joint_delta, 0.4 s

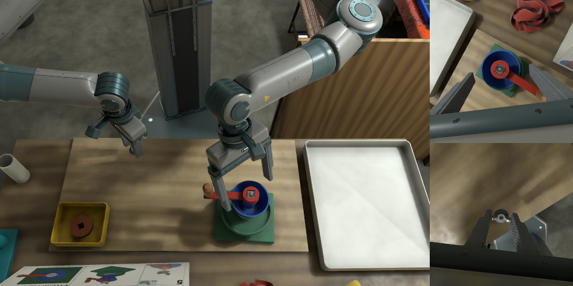R joints 66 61 -89 131 -112 82 135, 427 -298 67, 0 0 -100, -90 -44 0, 41. L joints 82 3 -86 81 61 -93 -87, 694 -69 188, 34 10 -93, 29 -96 0, 116. Torso joints 804. Base. Camera 953 -262 958, -45 19 -87, 34 94 2

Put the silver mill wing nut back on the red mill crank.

R599399528432606565374489 L542562525641524450509500 B500500500
